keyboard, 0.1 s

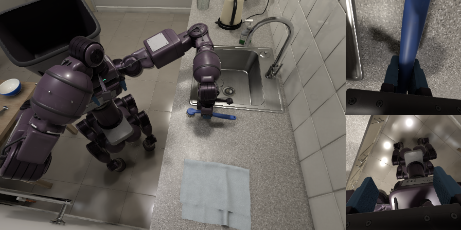R -252 484 412, 0 100 0, -81 0 -59, 94. L 125 778 495, 9 100 -2, -18 0 -98, 18. Camera 1749, -5 84 54, 100 6 0

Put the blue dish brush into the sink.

L> d11 r1 w19 x18
